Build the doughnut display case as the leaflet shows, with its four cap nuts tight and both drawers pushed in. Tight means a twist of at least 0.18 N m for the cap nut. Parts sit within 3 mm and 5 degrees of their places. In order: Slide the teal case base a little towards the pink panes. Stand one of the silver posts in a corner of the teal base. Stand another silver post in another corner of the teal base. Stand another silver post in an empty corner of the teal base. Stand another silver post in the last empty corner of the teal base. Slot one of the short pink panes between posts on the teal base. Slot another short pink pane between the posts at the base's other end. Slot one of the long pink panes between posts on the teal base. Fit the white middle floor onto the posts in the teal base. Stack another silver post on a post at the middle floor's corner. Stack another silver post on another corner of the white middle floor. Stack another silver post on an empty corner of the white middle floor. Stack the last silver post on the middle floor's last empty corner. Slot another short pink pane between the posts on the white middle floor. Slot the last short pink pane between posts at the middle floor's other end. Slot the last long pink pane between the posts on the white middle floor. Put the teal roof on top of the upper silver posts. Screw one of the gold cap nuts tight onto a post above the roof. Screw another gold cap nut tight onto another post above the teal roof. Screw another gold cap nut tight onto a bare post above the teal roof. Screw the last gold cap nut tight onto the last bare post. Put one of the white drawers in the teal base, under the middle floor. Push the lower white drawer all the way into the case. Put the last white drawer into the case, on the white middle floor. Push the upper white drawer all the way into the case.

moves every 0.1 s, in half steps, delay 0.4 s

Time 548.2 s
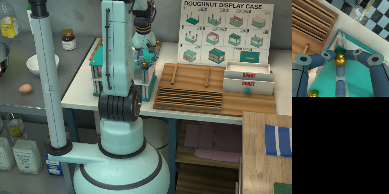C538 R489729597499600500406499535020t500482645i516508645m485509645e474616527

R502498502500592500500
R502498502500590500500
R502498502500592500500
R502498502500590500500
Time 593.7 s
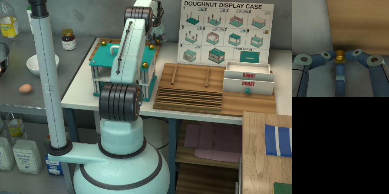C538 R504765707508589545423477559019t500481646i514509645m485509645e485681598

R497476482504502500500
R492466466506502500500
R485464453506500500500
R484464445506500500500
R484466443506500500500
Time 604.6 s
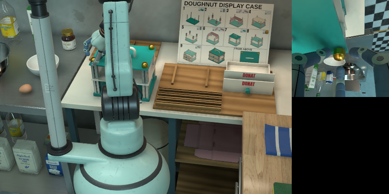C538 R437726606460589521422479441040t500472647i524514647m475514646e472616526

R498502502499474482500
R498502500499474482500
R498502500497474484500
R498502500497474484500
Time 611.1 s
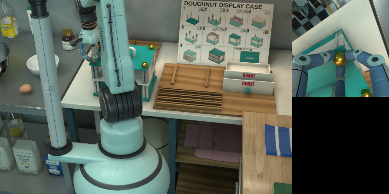C538 R436729608500600500485500599020t500481645i515509645m485508644e465620540

R500500498500590500500
R500500498500590500500
R500500498500588500500
R500500498500590500500
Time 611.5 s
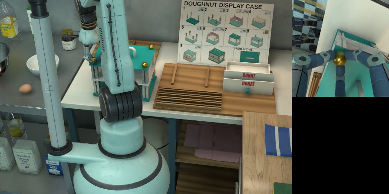C538 R436729608501600500551500586020t500481645i516508645m485508644e465620540

R500498498500590500500m507492496
R498498498502590500500
R498498498502590500500
R498498498500590500500
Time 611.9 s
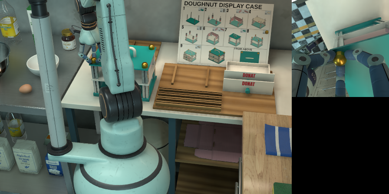C538 R437729607501600500593500536020t500481644i516508645m485509644e465620540

R498498500500590500500
R498498500500586500500
R500498500500572500500
R500500500500552500500
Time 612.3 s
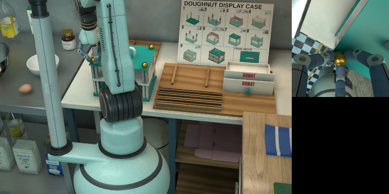C538 R437729607501600500595499469020t500481645i516508645m485508644e465620540

R498498500500528500500t500507497i492495495m504494496
Rt500505498i494496497m502495498
hold
hold
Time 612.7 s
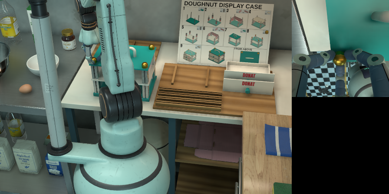C538 R436729607500600499567499425020t500481645i516508645m485508644e465620540

Rt500503499i497498498m501497499
R500500500t500501500i499500500m501500500
Rt500498500i502501500m498501500
Rt500496500i503502500m496502500
Rm497501500
Rt500498500i503501500m497501500
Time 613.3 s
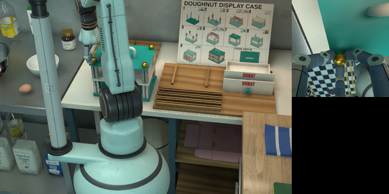C538 R436729607500600499564499423022t500480645i517509645m484509645e465620540

Rt500498501i503502501m497502501
Rt500497501i504503501m496503501
R500500500500488500500t500497501
R500500500500468500500i502502501m498502501
R500500500500444500500
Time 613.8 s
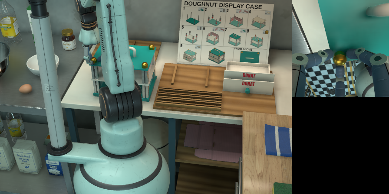C538 R436729607500600499564499423030t500476645i520511645m480511645e465620540

R500500500500418500500m499501501
R500500500500402500500t500499500
R500500500500396500500
R500500500500398500500
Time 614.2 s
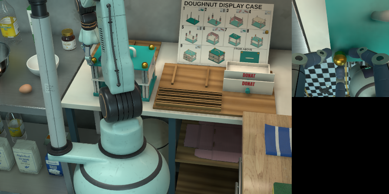C538 R436729607500600500579499439037t500474646i523513646m477513646e465620540

R500500500500398502500
R500500500500398502500
R500500500500396500500
R500500500500396500500
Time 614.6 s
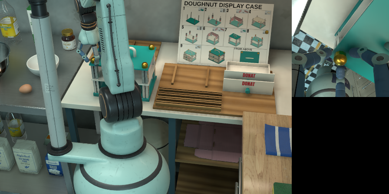C538 R436729607501600500599499510038t500473646i524514647m476514647e465620540

R500500500500398500500
R500500500500398500500
R500498500500396500500
R500500500500396500500
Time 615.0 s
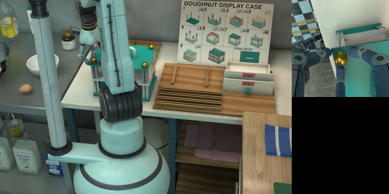C538 R436729607500600500565500576039t500473646i524514647m476514647e465620540

R500500500500400500500
R500500500500398500500
R500500500500398500500
R500500500500396500500
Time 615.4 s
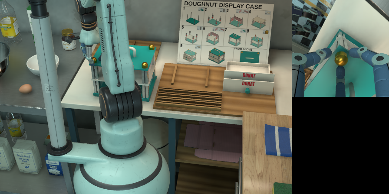C538 R436729607500600500494500600039t500473646i524514647m476514647e466619539

R500500500500396500500
R500500500500398500500
R500500500500398500500
R500500500500398500500
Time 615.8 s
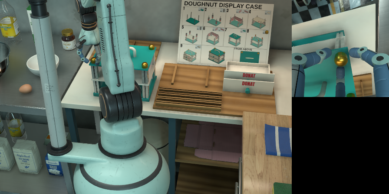C538 R436729607499600500426500567039t500473646i524514647m476514647e466619539

R500500500500398500500
R500500500500398500500
R500500500502398500500
R500500500502398500500
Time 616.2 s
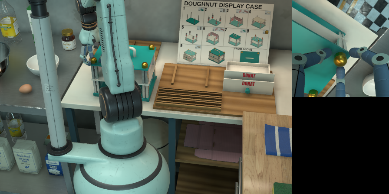C538 R436729607499600500400499498039t500473646i524514647m476514647e466620540

R500500500500396500500
R500500500500398500500
R500502500500398500500
R500500500500408500500
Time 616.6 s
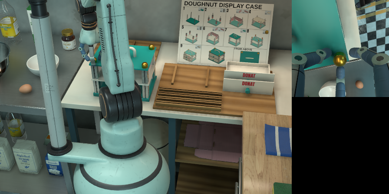C538 R436729607499600500430500429039t500473646i524514647m476514647e466620540

R500500500500430500500
R500500500500456500500
R500500500500480500500
hold
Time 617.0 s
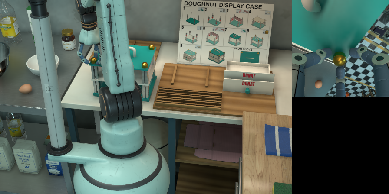C538 R436729607500600499496499400039t500473646i524514647m476514647e465620540

hold
hold
hold
hold
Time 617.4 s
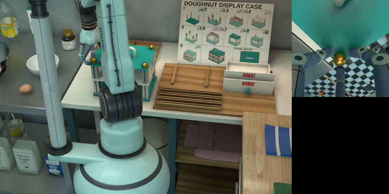C538 R436729607500600499516499401039t500473646i524514647m476514647e465620540

R500502500
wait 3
Rt500501500i497498499m503498499
Rt500505498i492495497m508495497
Rt500502500i497498499m503498499
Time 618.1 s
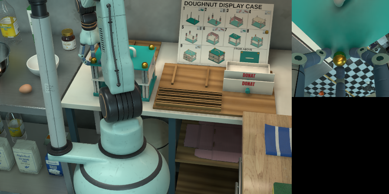C538 R436729607500600499516499401038t500473646i523514647m476514647e465620540

Rt500506498i493496497m507496497
Rt500507502i495497502m506497502
Rt500509501i494497502m506496502
Rt500497501i502501501m498501501
Rt500501497i496498496m504497496
Rt500506495i490494492m510494492
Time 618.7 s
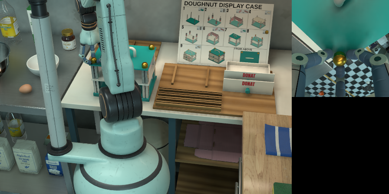C538 R436729607500600499516499401024t500478645i517510644m483510644e465620540

Rt500509495i488493492m512493492
Ri489494494m511494494
R500498500
hold
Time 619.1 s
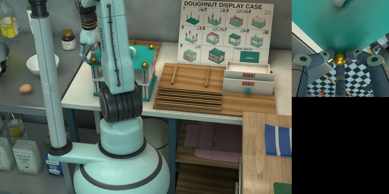C538 R436729607500600499516499401022t500479645i516509645m484509645e465620540

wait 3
R500496500
hold
hold
R500496500500518500500
R500496500500540500500
R500496500500564500500i489496495
R500496500500582500500t500507497
R500496500500588500500
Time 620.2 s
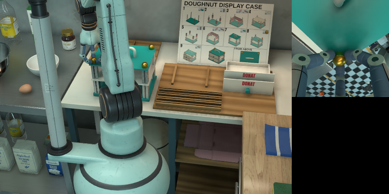C538 R436729607500600499511499401020t500480645i515508644m485509645e465620540

R500498500500590500500
R500498500500590498500
R500496500500592498500m511493494
R500498502500592500500
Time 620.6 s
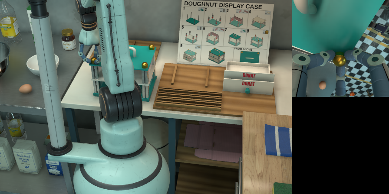C538 R436729607499600499456499410020t500481645i515508644m485509645e465620540

R502498502500590500500
R502496500500590500500i488495494m510492494
R502496500500590500500
R502498500500590500500
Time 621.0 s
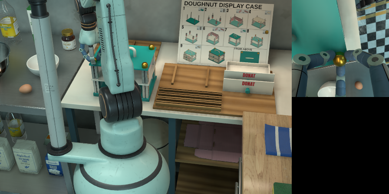C538 R436729607500600500409500458020t500481644i515508645m485509645e465620540

R502498502500592500500i488495494
R502496502500590500500
R502498502500590500500
R502498500500590500500
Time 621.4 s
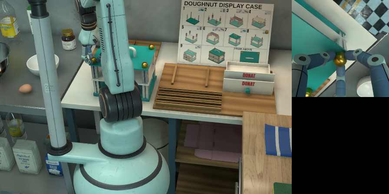C538 R436729607500600500403500523020t500481644i515509645m485509645e465620540

R502498500500590500500
R504498500500592500500i488496494
R504498500500592500500
R504498500500590500500i487496494
